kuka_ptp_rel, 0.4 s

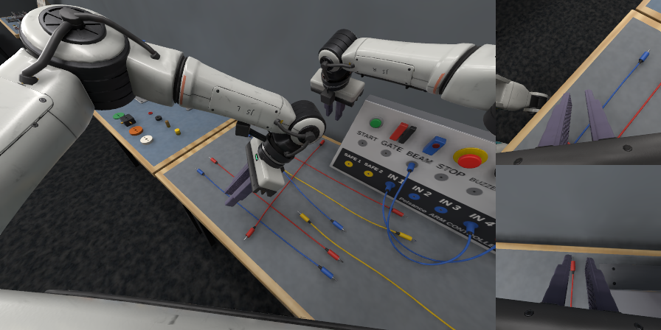R joints 99 16 -108 55 -106 78 -96, 704 -234 159, 40 -36 -84, -66 -75 1, 24. L joints 103 -2 -113 86 -71 101 4, 377 76 106, -13 54 -84, 98 22 -1, 24. Torso joints 382. Base. Head 6 49. Camera 147 8 508, 65 7 -76, 10 -99 0

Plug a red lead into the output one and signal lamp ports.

R: PTP_REL {A1 -4.76, A2 -1.53, A3 -1.59, A4 -2.54, A5 -2.22, A6 -3.60, A7 3.00}
L: PTP_REL {A1 -3.24, A2 -1.75, A3 0.12, A4 -6.35, A5 5.33, A6 -0.78, A7 11.81}
